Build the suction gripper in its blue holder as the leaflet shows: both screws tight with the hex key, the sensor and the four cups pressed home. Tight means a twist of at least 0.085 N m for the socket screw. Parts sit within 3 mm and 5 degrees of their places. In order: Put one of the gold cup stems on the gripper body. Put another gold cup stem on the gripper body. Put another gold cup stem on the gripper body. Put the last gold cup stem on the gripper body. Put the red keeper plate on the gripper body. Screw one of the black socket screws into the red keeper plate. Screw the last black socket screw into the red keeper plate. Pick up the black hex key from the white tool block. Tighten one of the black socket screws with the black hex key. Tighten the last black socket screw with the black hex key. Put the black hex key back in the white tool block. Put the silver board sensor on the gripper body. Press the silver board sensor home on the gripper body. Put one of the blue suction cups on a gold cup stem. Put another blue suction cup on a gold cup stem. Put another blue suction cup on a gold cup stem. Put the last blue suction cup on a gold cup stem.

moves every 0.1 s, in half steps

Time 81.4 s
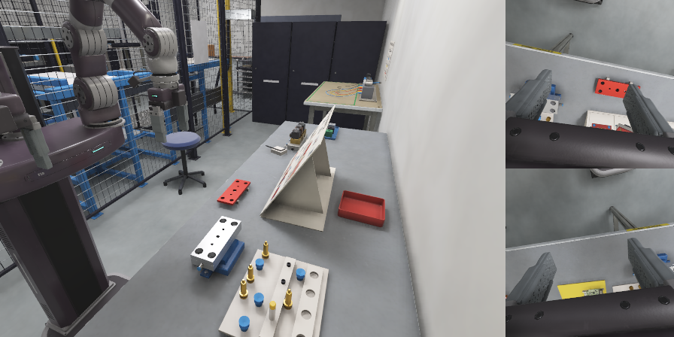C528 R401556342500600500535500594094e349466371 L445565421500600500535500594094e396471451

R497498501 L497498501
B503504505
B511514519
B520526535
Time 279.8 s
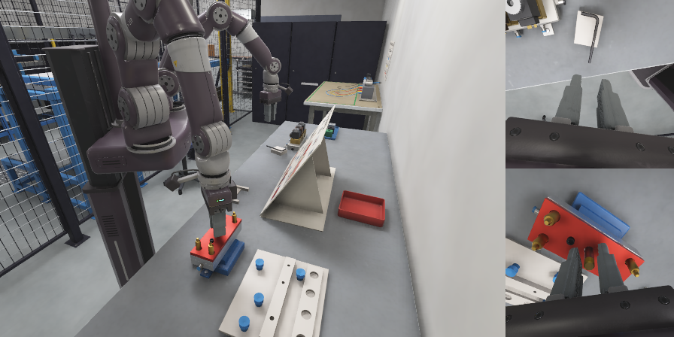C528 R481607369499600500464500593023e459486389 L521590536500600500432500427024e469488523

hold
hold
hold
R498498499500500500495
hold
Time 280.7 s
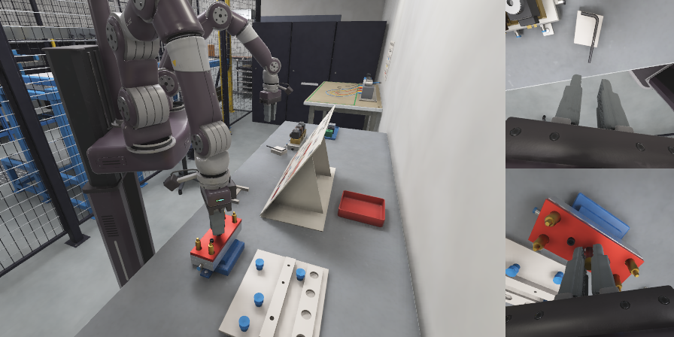C528 R480606369500600500464500593011e459486389 L521590536500600500432500427024e469488523

R497500501500500500500
hold
R497500501500500500497
R497504501500500500497
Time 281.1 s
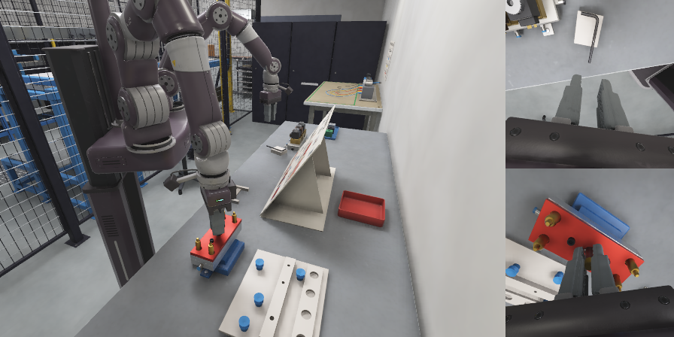C528 R480606369500600500464500593011e459486389 L521590536500600500432500427024e469488523

R497504501500500500497
R497504501500500500497
R497504501500500500497
R497504501500500500497
R497504501500500500497
R497504501500500500497
R497504501500500500497
R497504501500500500497
R497504501500500500497
R497504501500500500497
R497502501500500500497
R497500501500500500497
R497500501500500500497
R497500501500500500512
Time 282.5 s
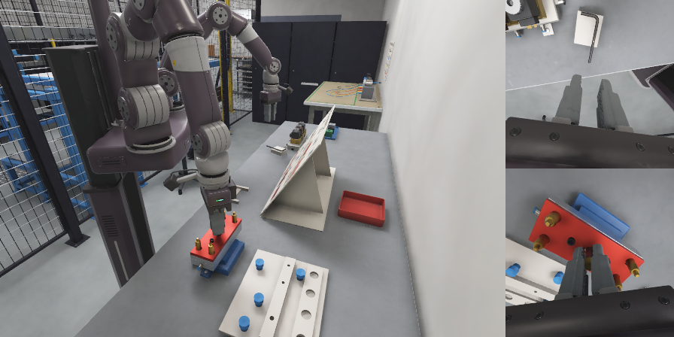C528 R480606369500600500464500593011e459486389 L521590536500600500432500427024e469488523

hold
hold
hold
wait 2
R497498501500500500495
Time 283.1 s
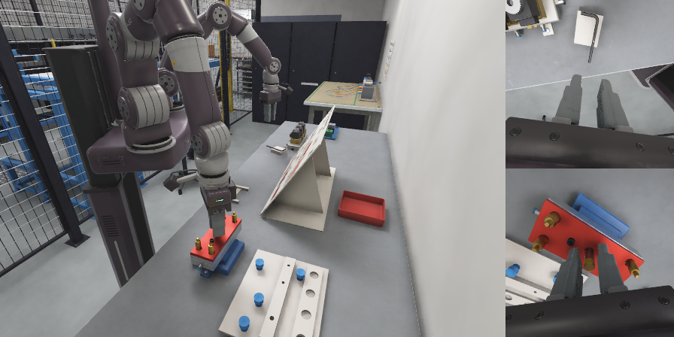C528 R480607369500600500464500593023e459486389 L521590536500600500432500427024e469488523

hold
R500498500500500500495
hold
R497498501500500500495
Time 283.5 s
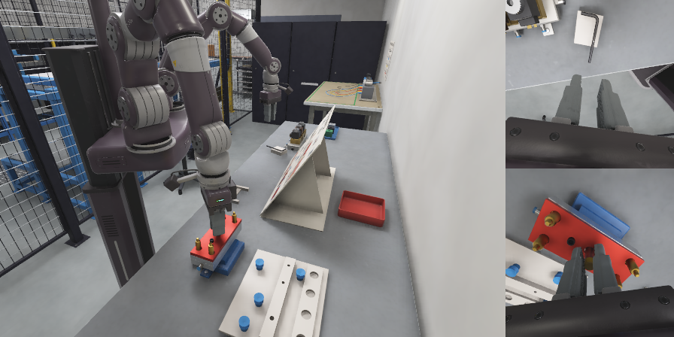C528 R480607369500600500464500593015e459486389 L521590536500600500432500427024e469488523

hold
R497498501500500500497
hold
R497500501500500500497
R497502501500500500497
R497504501500500500497
R497504501500500500497
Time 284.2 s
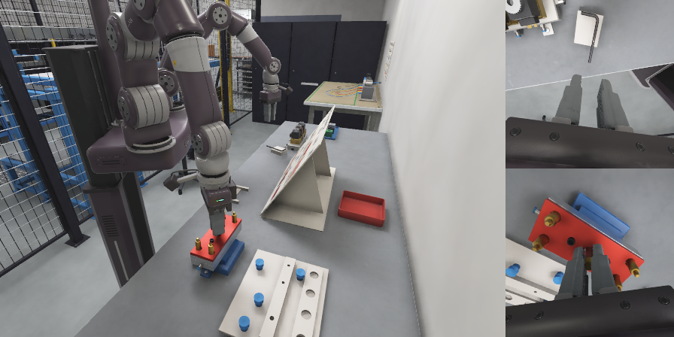C528 R480607369500600500464500593011e459486389 L521590536500600500432500427024e469488523

R497504501500500500497
R497504501500500500497
R497504501501500498497
R497504501501500498497
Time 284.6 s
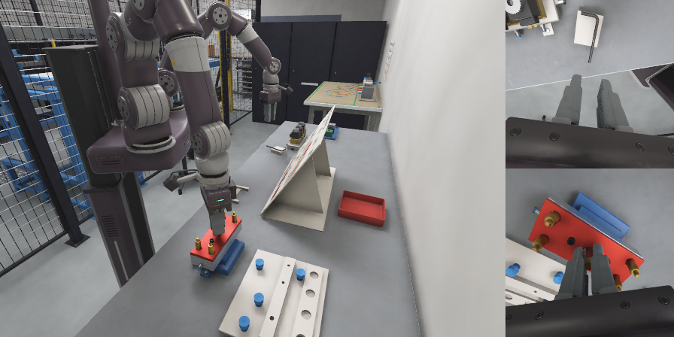C528 R480607369500600500464500593011e459486389 L521590536500600500432500427024e469488523

hold
hold
R497500501
hold
R497498501
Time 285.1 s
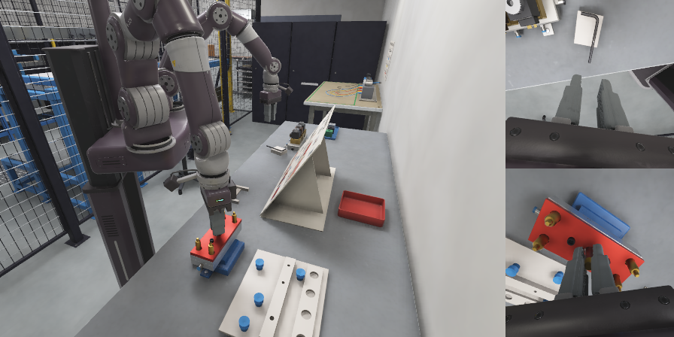C528 R480606369500600500464500593011e459486389 L521590536500600500432500427024e469488523

R497498501500500500515
R497498501500500500512
hold
hold
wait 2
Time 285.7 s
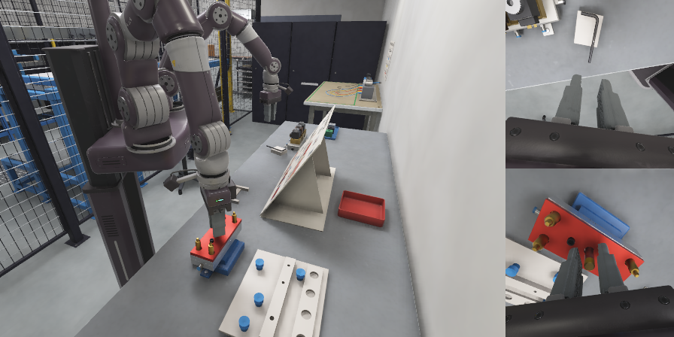C528 R480606369500600500464500593023e459486389 L521590536500600500432500427024e469488523

R497498501500500500495
hold
R497500501500500500495
hold
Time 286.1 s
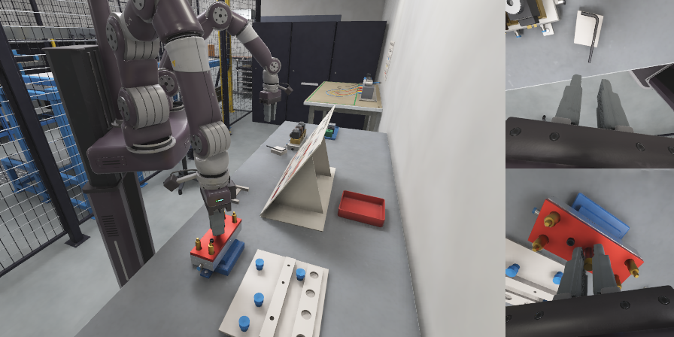C528 R480607369500600500464500593013e459486389 L521590536500600500432500427024e469488523

R498498499500500500496
hold
R499498502500500500497
hold
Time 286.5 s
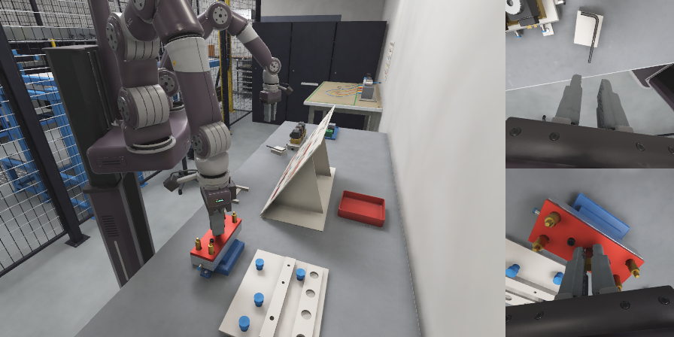C528 R480607369500600500464500593012e459486389 L521590536500600500432500427024e469488523

R499498502500500500497
R499502502500500500497
R499502502500500500497
R499502502500500500497
R499502502500500500497
R499502502500500500497
R499502502500500500497
R499502502500500500497
R499502502500500500497
R499502502500500500497
R499502502500500500497
R499502502500500500497
R499500502500500500497
R499500502500500500497
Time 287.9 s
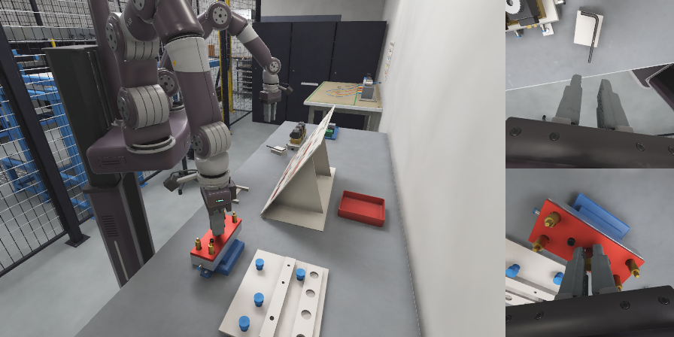C528 R480607369500600500464500593011e459486389 L521590536500600500432500427024e469488523

R499500502500500500497
R499500502500500500512
hold
hold
hold
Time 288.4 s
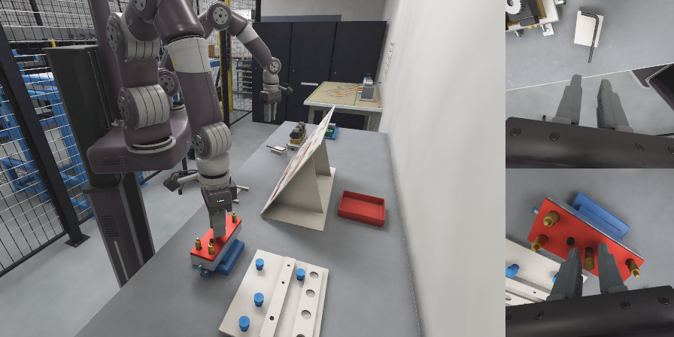C528 R480607369499600500464500593023e459486389 L521590536500600500432500427024e469488523

hold
hold
R498488499
R498478499
R497468501
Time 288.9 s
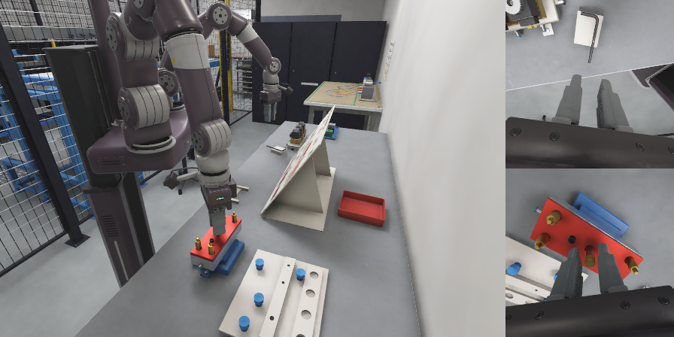C528 R480605369499600500464500593023e458485390 L521590536500600500432500427024e469488523

R497462501
R498466499
R498478499
R498490499
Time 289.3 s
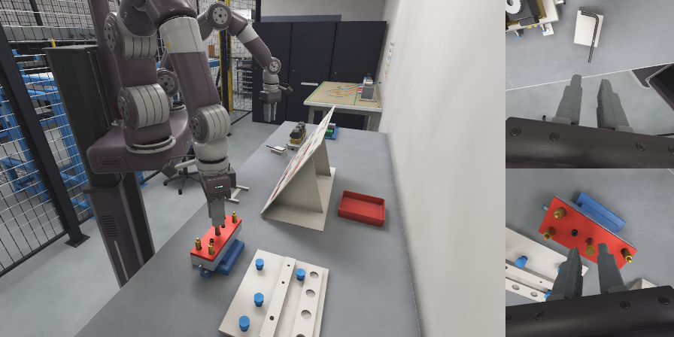C528 R480598369500600500464500593023e455481393 L521590536500600500432500427024e469488523

hold
hold
R497498501500500500495
hold
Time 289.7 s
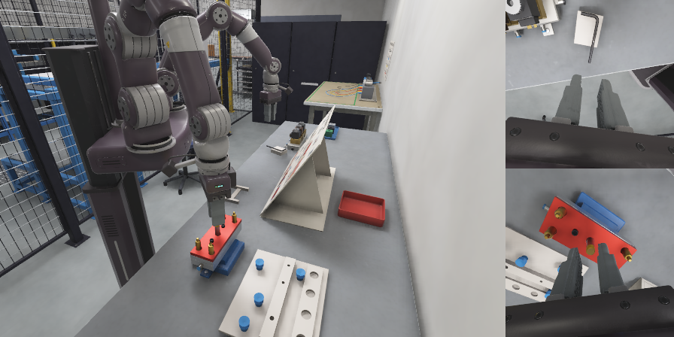C528 R480598369499600500464500593022e455481393 L521590536500600500432500427024e469488523

hold
R498498499501500498495
hold
R497498501500500500496
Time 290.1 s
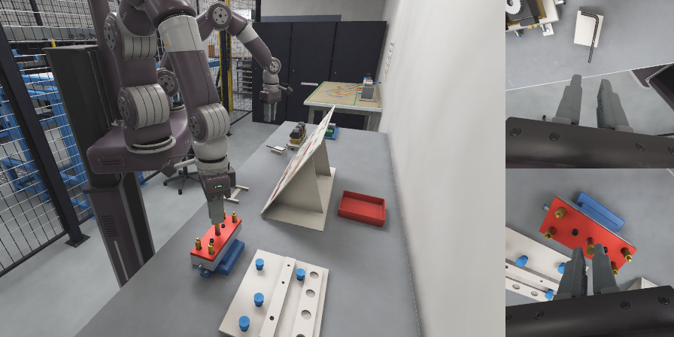C528 R480598368500600500464500593013e454481393 L521590536500600500432500427024e469488523

hold
R499500502500500500497
hold
R498498499500500500497
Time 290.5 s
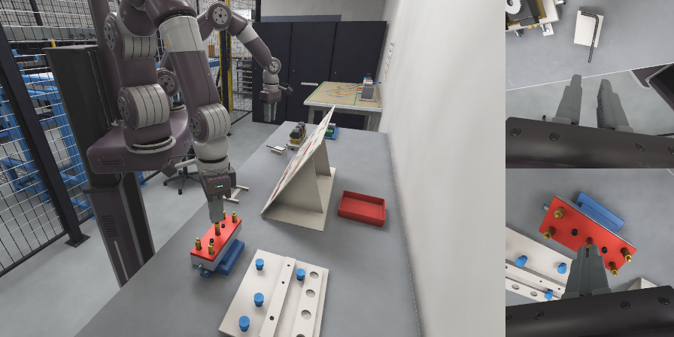C528 R480598369500600500464500593002e455481393 L521590536500600500432500427024e469488523

hold
R497502501
R497506501
R497508501
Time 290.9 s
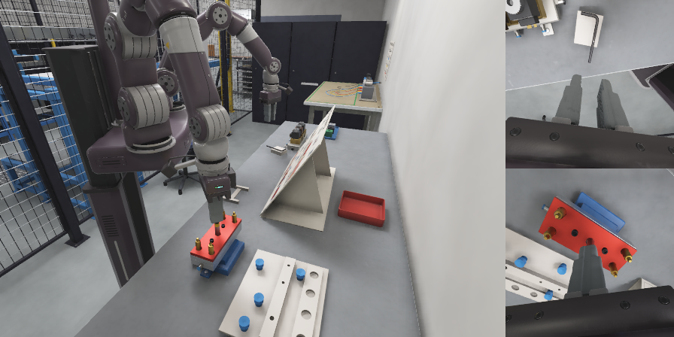C528 R480598369500600500464500593000e455481393 L521590536500600500432500427024e469488523

R497506501
R497504501
hold
R497500501
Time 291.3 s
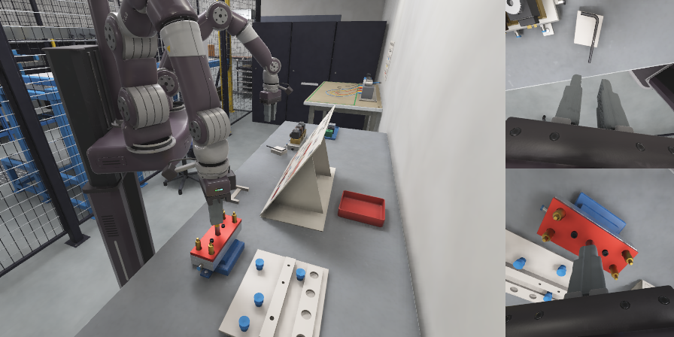C528 R480600369499600500464500593000e456482392 L521590536500600500432500427024e469488523

R499502502
hold
hold
hold
hold
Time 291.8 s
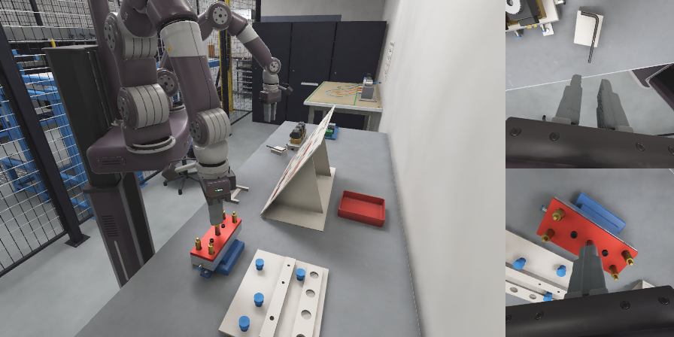C528 R480600369499600500464500593000e456482392 L521590536500600500432500427024e469488523

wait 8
R497498501
hold
R500496500
R500492500
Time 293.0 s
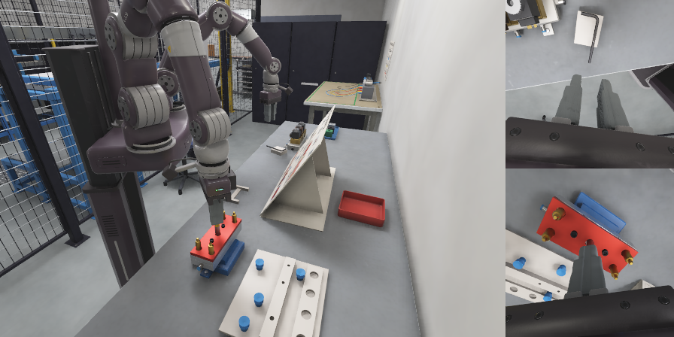C528 R480600369499600500464500593000e456482392 L521590536500600500432500427024e469488523

R497486501
R497486501
R497488501
hold
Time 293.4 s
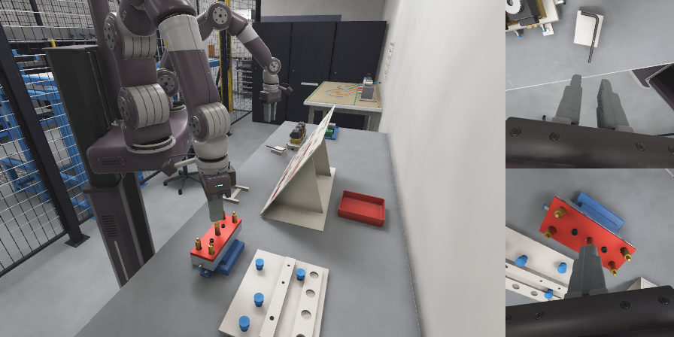C528 R480597369500600500464500593000e455480394 L521590536500600500432500427024e469488523

R498496499
hold
hold
R497498501500490500540
R497498501500476500540
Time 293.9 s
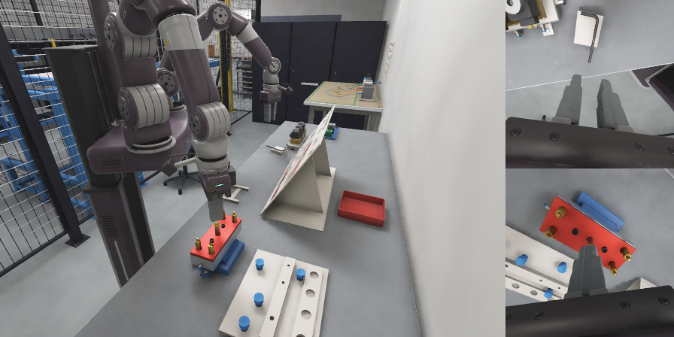C528 R480597369499600500461500592002e454480394 L521590536500600500432500427024e469488523

R499500502500456500540
R499500502500440500540
R498498499500432500532
R498500499501432498500
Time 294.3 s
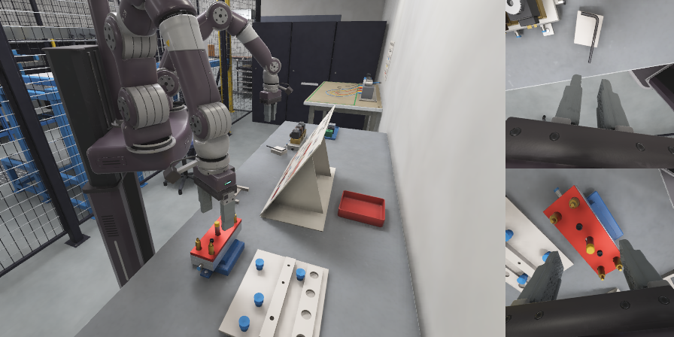C528 R480597369499600500428499569074e455480394 L521590536500600500432500427024e469488523

R497502501501440498500
R497508501498454499500
R497526501498472499500
R497542501500486500500
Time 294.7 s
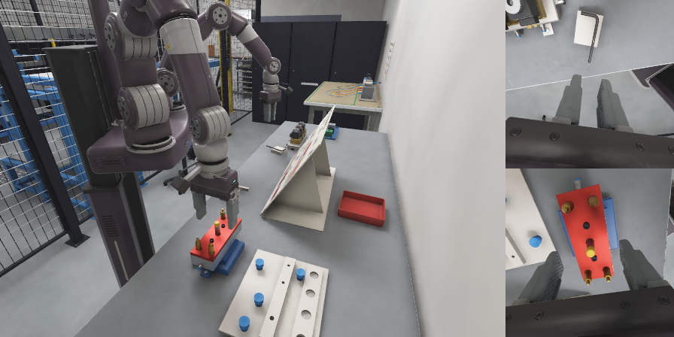C528 R480600369500600500408500540074e456482392 L521590536500600500432500427024e469488523

R497540501
R497528501
hold
R497500501
